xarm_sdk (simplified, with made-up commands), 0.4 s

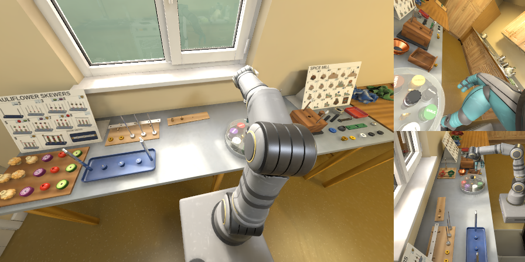R 353 -196 226, 0 0 -100, -64 -77 0, 66, tips 13 0 104, 18 79 105, 4 79 105. Base. Camera 16 143 635, 64 -13 -75, -20 -98 0
arm.set_servo_cartesian([352.7, -195.5, 225.6, -179.9, -0.2, -39.6])
arm.set_gripper_position(697)
arm.move_thumb(12.8, 0.0, 104.3)
arm.move_index(18.1, 78.5, 105.5)
arm.move_middle(3.8, 78.8, 104.8)
base.move(0.0, 0.0, 0.0)

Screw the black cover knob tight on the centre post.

arm.set_servo_cartesian([349.8, -194.5, 226.1, -180.0, 0.0, -39.8])
arm.set_gripper_position(696)
arm.move_thumb(13.1, 0.3, 104.2)
arm.move_index(18.2, 78.7, 105.5)
arm.move_middle(3.9, 79.1, 104.8)
